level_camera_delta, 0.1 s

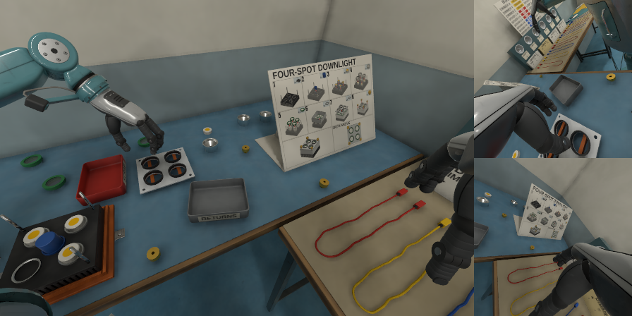R 208 189 116, 0 100 0, 46 0 89, 96, tips 15 -12 123, 21 106 124, 4 106 125. L -238 296 375, 0 100 -1, -100 0 6, 54, tips 15 -12 124, 22 -81 126, 4 -81 126. Base. Camera 440, 0 66 75, 100 0 0

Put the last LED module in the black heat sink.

R500500500 L516509538501481500499t501500501i500500500m500500500
